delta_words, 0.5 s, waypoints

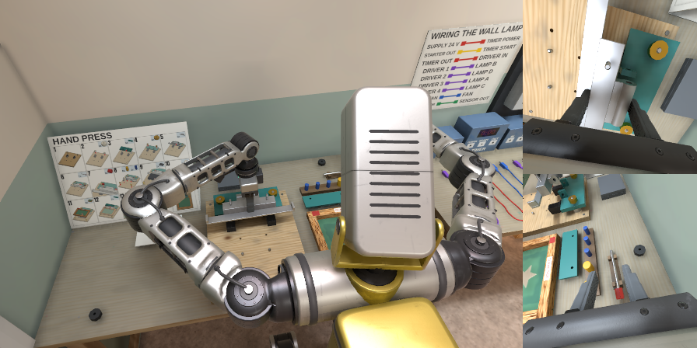R 307 715 855, -73 67 -12, -16 0 99, 40. L -58 710 644, 0 100 0, -17 0 98, 61. Base. Camera 814, -2 68 73, 100 3 0

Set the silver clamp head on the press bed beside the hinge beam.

R right 0 L down 11 tipaway 0 close 11 B500500500
